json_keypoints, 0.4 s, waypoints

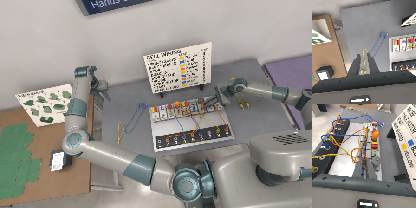R 541 26 74, 0 74 -67, 100 0 0, 13. L 599 624 278, 0 0 -100, 0 -100 0, 27. Base. Camera 29 250 1163, 47 7 -88, -13 -98 -15
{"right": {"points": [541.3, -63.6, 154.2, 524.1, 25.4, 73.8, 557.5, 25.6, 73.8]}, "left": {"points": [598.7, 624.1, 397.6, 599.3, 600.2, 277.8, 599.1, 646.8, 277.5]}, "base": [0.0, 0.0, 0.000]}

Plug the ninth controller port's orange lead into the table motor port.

{"right": {"points": [542.3, -64.7, 146.3, 531.8, 24.4, 65.9, 551.8, 24.4, 65.8]}, "left": {"points": [598.8, 623.9, 397.5, 599.5, 600.3, 277.5, 599.3, 646.8, 277.4]}}
